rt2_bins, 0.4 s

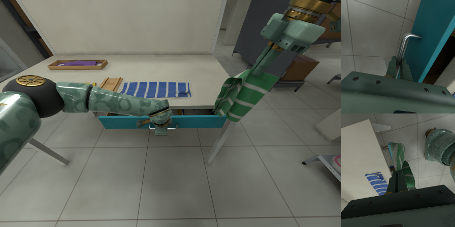R 567 -257 1035, 6 18 -98, -100 -1 -7, 3. L 581 38 723, 33 0 -94, 94 1 33, 12. Base. Head 0 46. Camera 234 0 1190, 70 0 -72, 0 -100 0

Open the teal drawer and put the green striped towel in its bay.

0 128 128 128 128 128 128 255 125 128 127 128 128 128 234 128 128 128 128 128
